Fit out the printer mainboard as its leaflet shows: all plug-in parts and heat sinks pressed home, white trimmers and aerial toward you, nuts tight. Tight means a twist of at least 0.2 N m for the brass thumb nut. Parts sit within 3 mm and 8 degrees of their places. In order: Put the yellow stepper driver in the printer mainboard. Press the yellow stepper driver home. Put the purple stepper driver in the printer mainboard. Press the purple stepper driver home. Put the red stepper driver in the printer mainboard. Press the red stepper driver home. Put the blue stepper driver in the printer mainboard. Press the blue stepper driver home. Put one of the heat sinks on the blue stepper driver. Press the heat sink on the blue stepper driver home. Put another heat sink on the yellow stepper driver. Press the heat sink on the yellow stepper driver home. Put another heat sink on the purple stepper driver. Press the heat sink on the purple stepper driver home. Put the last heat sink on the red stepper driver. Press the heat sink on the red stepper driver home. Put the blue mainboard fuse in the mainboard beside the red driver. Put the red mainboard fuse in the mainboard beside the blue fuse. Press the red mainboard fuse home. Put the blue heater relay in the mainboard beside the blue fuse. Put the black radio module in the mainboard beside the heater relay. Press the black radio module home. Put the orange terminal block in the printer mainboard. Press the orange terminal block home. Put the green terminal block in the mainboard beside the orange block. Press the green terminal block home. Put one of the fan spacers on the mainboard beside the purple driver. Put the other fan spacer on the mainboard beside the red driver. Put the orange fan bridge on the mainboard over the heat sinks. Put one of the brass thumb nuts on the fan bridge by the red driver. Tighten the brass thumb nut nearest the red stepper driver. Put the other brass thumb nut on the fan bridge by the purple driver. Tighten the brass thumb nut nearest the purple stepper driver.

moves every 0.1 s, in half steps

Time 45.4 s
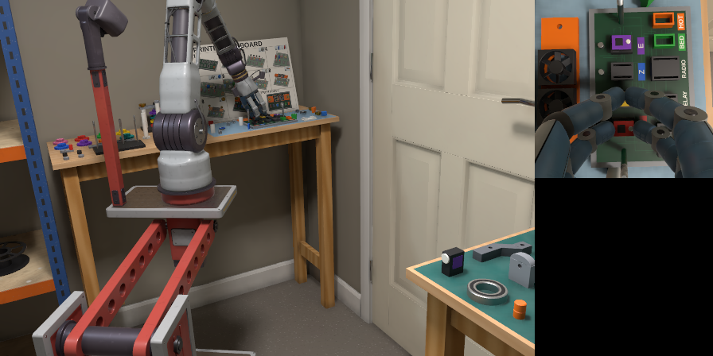C519 R487598732536592515542499409000t518493646i518509646m482516646r482483646e442483650

Rt500484500i500513500m500505500r500496500
Ri500512501r500496500
hold
hold
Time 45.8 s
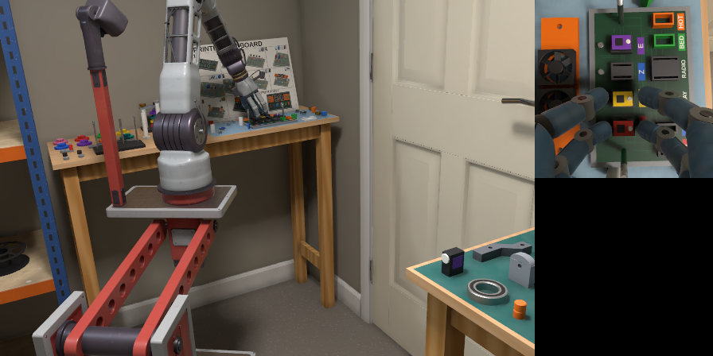C519 R487598732536592515542499409027t518479646i518521647m482521646r482480646e442483650

Ri500501500
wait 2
R499488503
R497478507r500498501
R491482520r500499500
